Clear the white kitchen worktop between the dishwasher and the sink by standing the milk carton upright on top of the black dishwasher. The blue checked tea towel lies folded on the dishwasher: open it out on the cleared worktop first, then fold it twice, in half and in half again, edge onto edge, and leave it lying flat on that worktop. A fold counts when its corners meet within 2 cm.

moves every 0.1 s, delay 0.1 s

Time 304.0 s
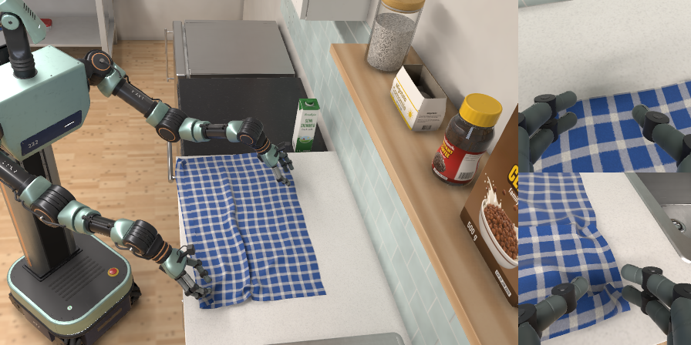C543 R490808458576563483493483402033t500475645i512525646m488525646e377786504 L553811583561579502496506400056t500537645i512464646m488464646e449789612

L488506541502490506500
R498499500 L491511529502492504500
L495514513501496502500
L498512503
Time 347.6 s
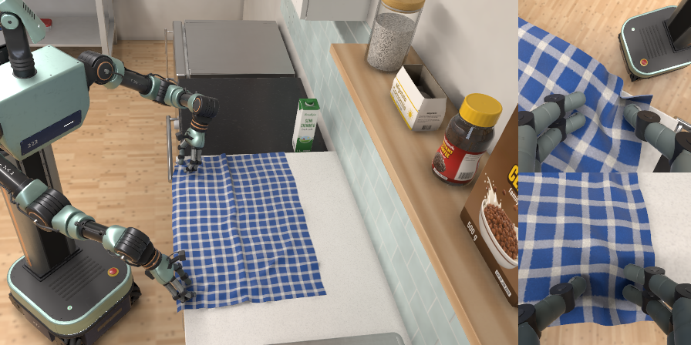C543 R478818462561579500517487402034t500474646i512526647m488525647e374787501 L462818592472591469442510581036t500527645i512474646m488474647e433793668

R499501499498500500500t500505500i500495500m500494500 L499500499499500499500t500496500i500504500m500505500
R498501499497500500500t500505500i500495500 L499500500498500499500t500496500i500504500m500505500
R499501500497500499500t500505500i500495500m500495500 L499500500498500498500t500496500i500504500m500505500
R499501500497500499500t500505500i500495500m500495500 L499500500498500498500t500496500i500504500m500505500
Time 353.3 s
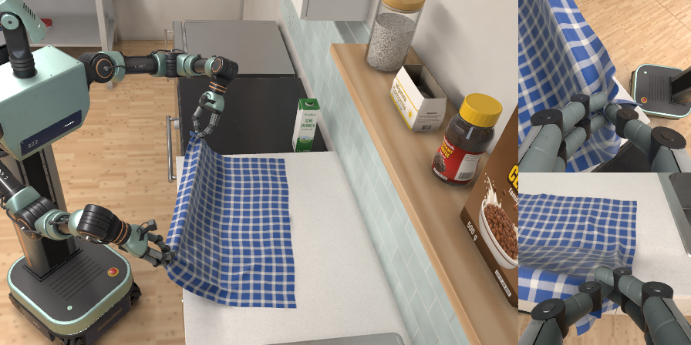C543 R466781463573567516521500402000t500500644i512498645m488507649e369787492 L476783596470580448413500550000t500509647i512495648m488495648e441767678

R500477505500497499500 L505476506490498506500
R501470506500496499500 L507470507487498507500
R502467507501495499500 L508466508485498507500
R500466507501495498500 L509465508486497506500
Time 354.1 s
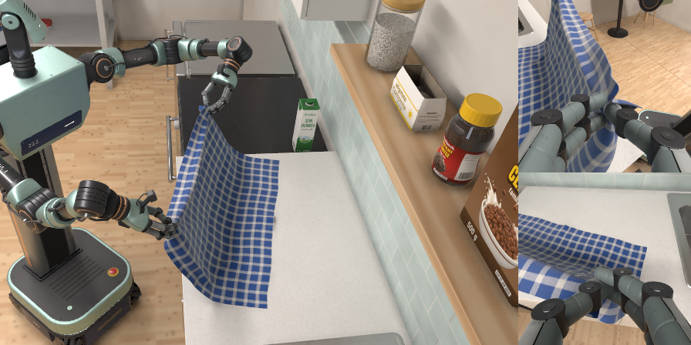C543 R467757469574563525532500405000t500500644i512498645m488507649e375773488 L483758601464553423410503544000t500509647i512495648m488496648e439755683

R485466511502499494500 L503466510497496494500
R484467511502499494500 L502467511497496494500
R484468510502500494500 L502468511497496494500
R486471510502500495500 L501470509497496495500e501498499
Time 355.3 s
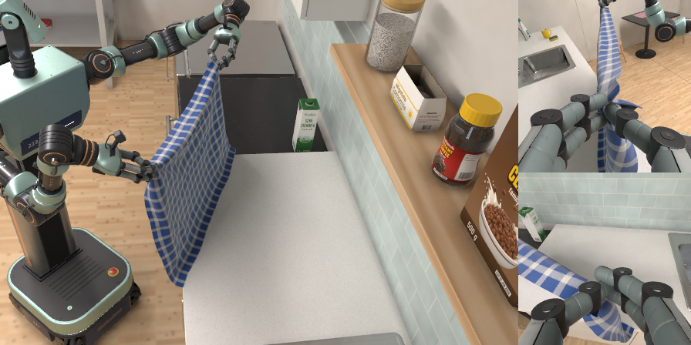C543 R453721482581550529534500406000t500500644i512498645m488507649e377763486 L488721612481540410406519528000t500508647i512495648m488496648e440748684

R493484506 L498484504497498500500
R494488504 L498488503497499500500
R496492503 L498492502
R497496501 L497496500499500500500
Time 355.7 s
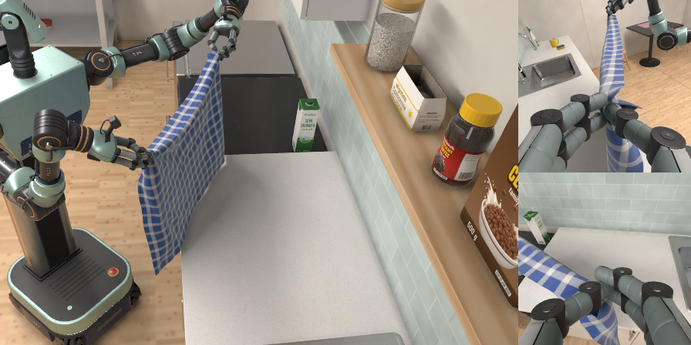C543 R451714485581550529534500406000t500500644i512498645m488507649e378757486 L488714614483535408405520524000t500508647i512495648m488496648e442749681

hold
hold
hold
hold
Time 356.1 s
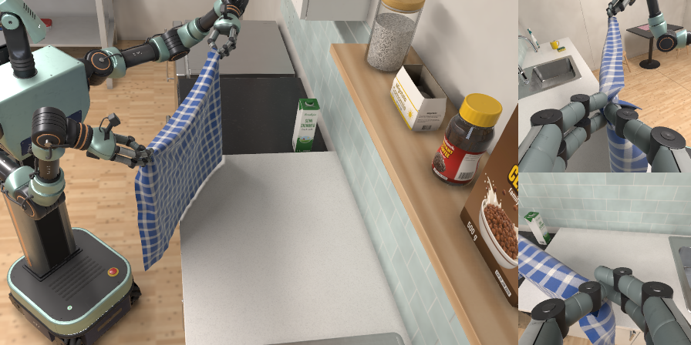C543 R451713485581550529534500406000t500500644i512498645m488507649e378757486 L488713614483534408405520524000t500508647i512495648m488496648e442749681

hold
hold
hold
hold
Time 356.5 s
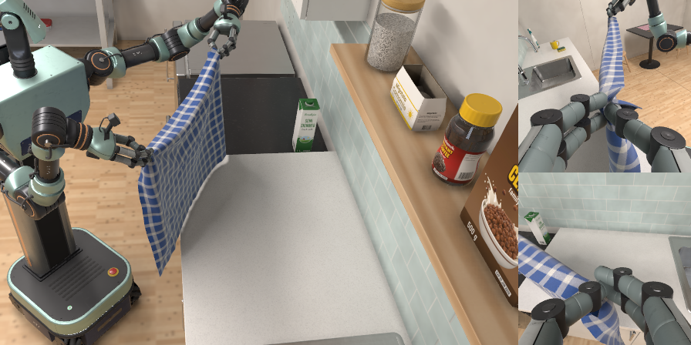C543 R451713485581550529534500406000t500500644i512498645m488507649e378757486 L488713614483534408405520524000t500508647i512495648m488496648e442749681

hold
hold
hold
hold
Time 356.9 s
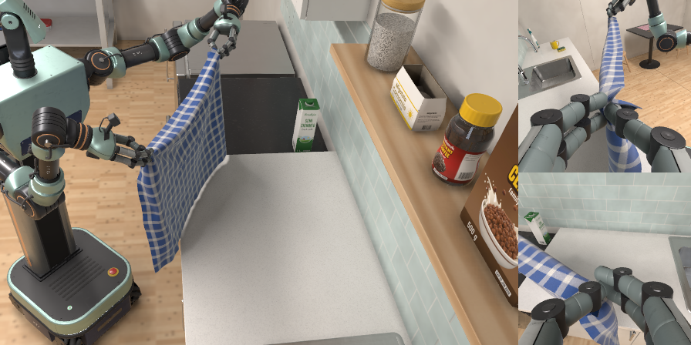C543 R451713485581550529534500406000t500500644i512498645m488507649e378757486 L488713614483534408405520524000t500508647i512495648m488496648e442749681

hold
hold
hold
hold
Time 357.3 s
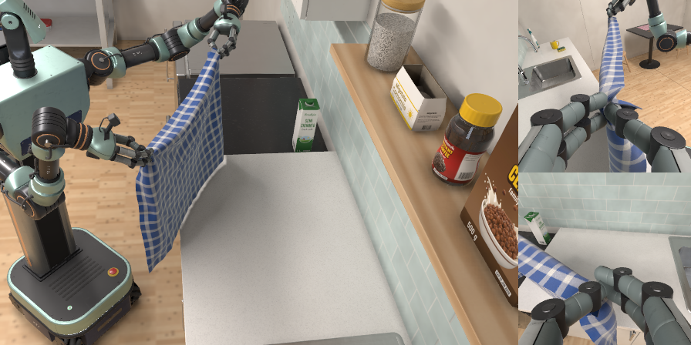C543 R451713485581550529534500406000t500500644i512498645m488507649e378757486 L488713614483534408405520524000t500508647i512495648m488496648e442749681

hold
hold
hold
hold
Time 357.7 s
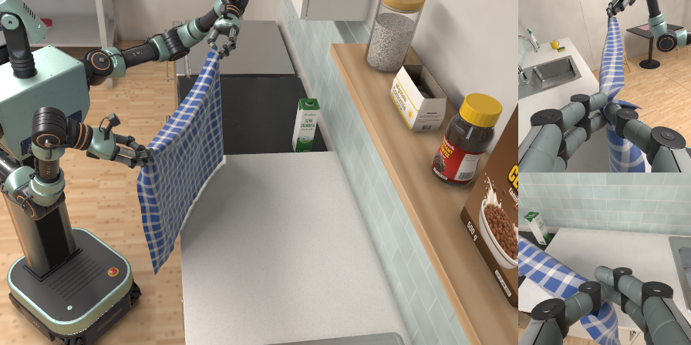C543 R451713485581550529534500406000t500500644i512498645m488507649e378757486 L488713614483534408405520524000t500508647i512495648m488496648e442749681

hold
hold
hold
hold
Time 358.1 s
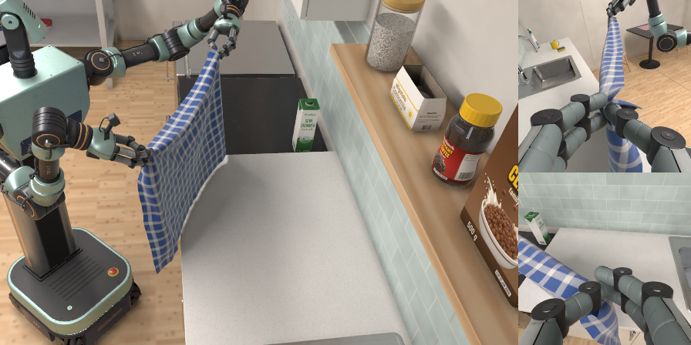C543 R451713485581550529534500406000t500500644i512498645m488507649e378757486 L488713614483534408405520524000t500508647i512495648m488496648e442749681

hold
hold
hold
hold
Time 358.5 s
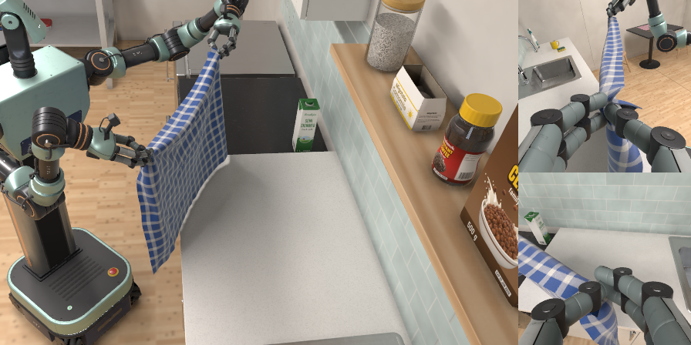C543 R451713485581550529534500406000t500500644i512498645m488507649e378757486 L488713614483534408405520524000t500508647i512495648m488496648e442749681

hold
hold
hold
hold
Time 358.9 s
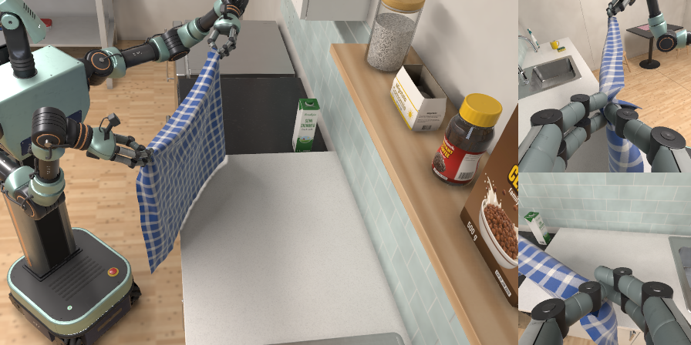C543 R451713485581550529534500406000t500500644i512498645m488507649e378757486 L488713614483534408405520524000t500508647i512495648m488496648e442749681

hold
hold
hold
hold
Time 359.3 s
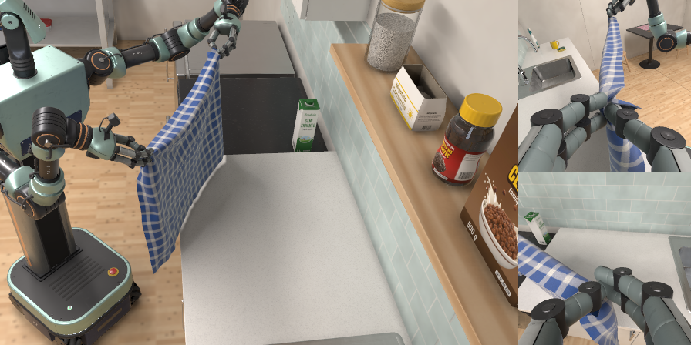C543 R451713485581550529534500406000t500500644i512498645m488507649e378757486 L488713614483534408405520524000t500508647i512495648m488496648e442749681

hold
hold
hold
hold
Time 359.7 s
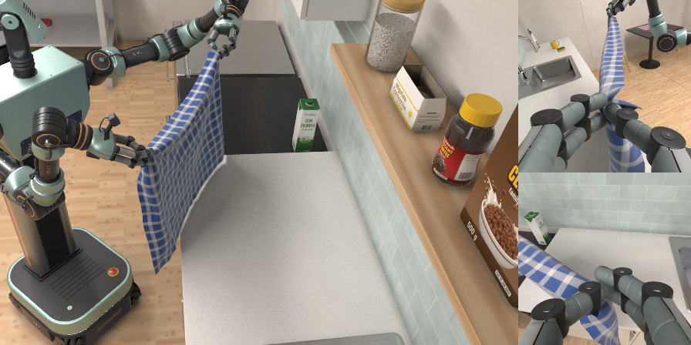C543 R451713485581550529534500406000t500500644i512498645m488507649e378757486 L488713614483534408405520524000t500508647i512495648m488496648e442749681

hold
hold
hold
hold
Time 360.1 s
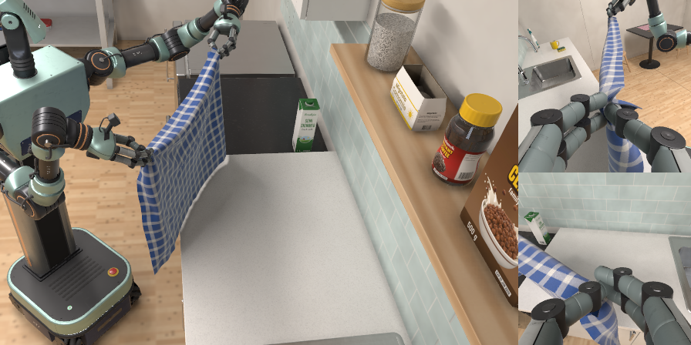C543 R451713485581550529534500406000t500500644i512498645m488507649e378757486 L488713614483534408405520524000t500508647i512495648m488496648e442749681

R499501499501501499500 L499501500501499499500
R501504499501501497500 L501504499502499497500
R504508498501502495500 L503507498504499494500
R506511497502502494500 L505510497505499492500
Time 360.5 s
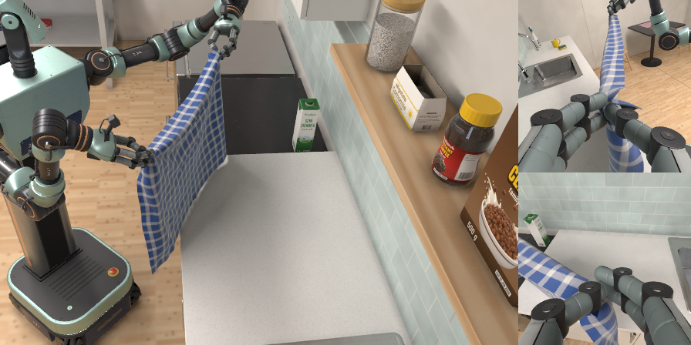C543 R451714485583548529533500406000t500500644i512498645m488507649e378759486 L489714614485536408405521524000t500508647i512495648m488496648e442749681

R510515496502502494500 L509513496506498491500
R513517496502503493500 L512516496507499489500
R516520495502503493500 L516518495506500488500
R519520494502502495500 L519519494504501489500
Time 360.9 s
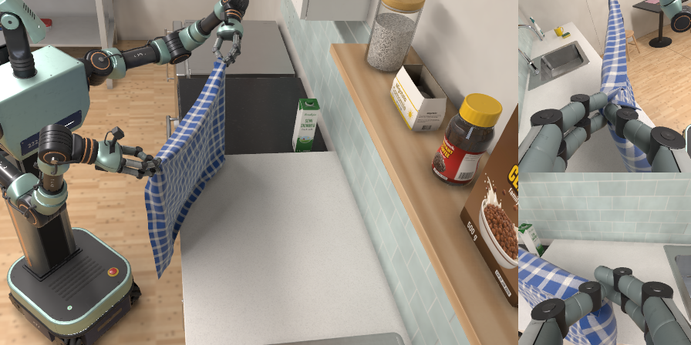C543 R456721484588540527529500404000t500500644i512498645m488507649e376768488 L494721612492546411409532525000t500508647i512495648m488496648e445751678

R521520493501501497500 L520519493502502490500
R522519493501501498500 L521519493501503490500
R522519493500502499500 L522519493501503490500
R522518494500503500500 L522518493501501492500
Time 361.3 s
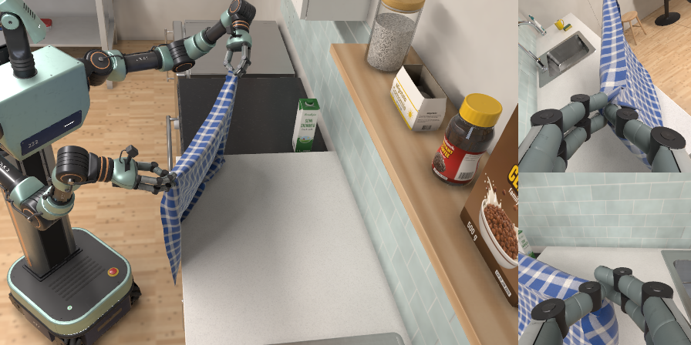C543 R467730481590534526527500404000t500500644i512498645m488507649e376775492 L504730609497550413416545529000t500508647i512495647m488496648e449756671

R522518494500504500500 L522518493500500493500
R522518494500505499500 L522518493500499492500
R522518493500506499500 L521518493501497492500m500528483
R522518493500507500500 L521518493501496493500
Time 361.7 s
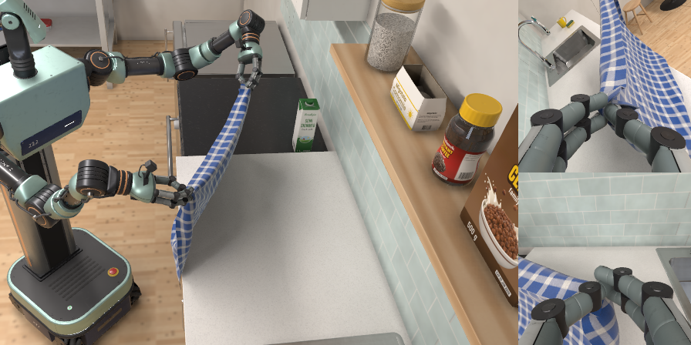C543 R477738478592534521522500402000t500500644i512498645m488507649e378776496 L515738606502550413422555530000t500508647i512495647m488496648e452760665

R521518493500507500500t500514492i500491495m500482491 L521518493501496494500
R522519494500507500500t500513493 L522518493501496494500
R522519494500508500500i500492496m500483492 L521518492501496494500
R522520494500508499500t500514492i500491495m500482491 L521519493501496494500
